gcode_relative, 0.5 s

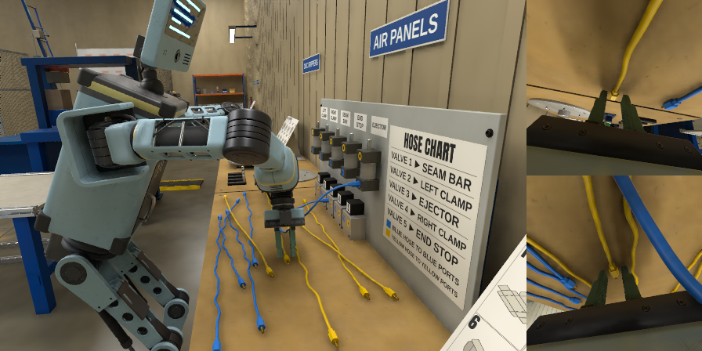R 470 -235 22, -1 -46 -89, 100 -2 -1, 25. L 484 368 22, 2 64 -77, -100 3 0, 25. Base. Camera 331 -1044 466, 10 96 -26, 99 -11 -3

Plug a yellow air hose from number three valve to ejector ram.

T1 G91 G1 X0.4 Y0.2 Z-5.4 A-0.1 B-0.4 C-0.1 S25.4
T2 G91 G1 X-0.7 Y-0.3 Z-6.0
